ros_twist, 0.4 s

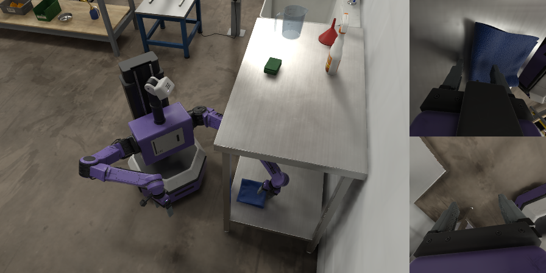R 491 -194 459, 18 0 -98, -92 -35 -16, 86. L 580 384 232, -24 -24 -94, -66 -67 34, 60. Camera 1306 -314 1951, -58 27 -77, 48 88 -5

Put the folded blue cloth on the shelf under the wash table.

right_twist: {linear: {x: 0.000, y: 0.000, z: 0.000}, angular: {x: 0.00, y: 0.00, z: 0.00}}
right_gripper: {position: 0.086}
left_twist: {linear: {x: 0.003, y: 0.002, z: 0.113}, angular: {x: 0.00, y: 0.00, z: 0.00}}
left_gripper: {position: 0.060}
